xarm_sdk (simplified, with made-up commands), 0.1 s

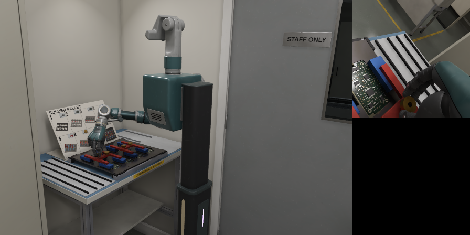R 452 133 83, -2 5 -100, -57 82 5, 19, tips 15 28 125, 24 61 125, 7 64 126, -10 43 56, -22 42 51. Base. Camera -848 903 669, 67 -69 -26, -71 -70 2
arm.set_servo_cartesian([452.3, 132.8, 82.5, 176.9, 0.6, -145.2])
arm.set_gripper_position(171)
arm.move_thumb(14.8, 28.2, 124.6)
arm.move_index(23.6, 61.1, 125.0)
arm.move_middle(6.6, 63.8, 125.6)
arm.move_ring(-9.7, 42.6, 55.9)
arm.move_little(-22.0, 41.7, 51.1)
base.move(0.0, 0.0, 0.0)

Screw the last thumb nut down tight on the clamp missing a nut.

arm.set_servo_cartesian([452.2, 132.7, 78.2, 176.9, 0.5, -145.2])
arm.set_gripper_position(34)
arm.move_thumb(15.0, 37.7, 122.5)
arm.move_index(22.9, 57.8, 124.0)
arm.move_middle(6.3, 57.8, 123.6)
arm.move_ring(-9.9, 42.0, 56.3)
arm.move_little(-21.6, 41.4, 51.4)
